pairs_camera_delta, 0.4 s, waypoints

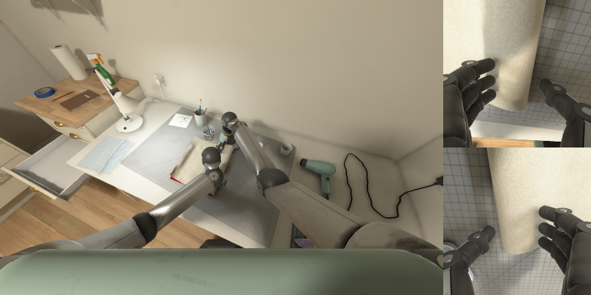R 36 14 877, 0 61 79, -93 -28 22, 55, tips 0 -38 145, 23 35 147, 0 35 147, -23 35 147. L -41 179 756, -1 62 79, 93 29 -22, 55, tips 0 37 144, 23 -36 146, 0 -36 146, -23 -35 147. Base. Head 0 52. Camera 1503, 0 -61 -79

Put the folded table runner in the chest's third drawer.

R: position x=+0 y=+19 z=+16 grip=+1 thumb thumb_x=+0 thumb_y=+0 thumb_z=+0 index index_x=+0 index_y=+0 index_z=+0 middle middle_x=+0 middle_y=+1 middle_z=-1 ring ring_x=+0 ring_y=+1 ring_z=-1 | L: position x=-3 y=+17 z=+14 thumb thumb_x=+0 thumb_y=+0 thumb_z=+0 index index_x=+0 index_y=+0 index_z=+0 middle middle_x=+0 middle_y=+0 middle_z=+0 ring ring_x=+0 ring_y=+0 ring_z=+0 | base forward=+0 left=+0 turn_left=+0.0 | head pan=-0.1 tilt=+0.0
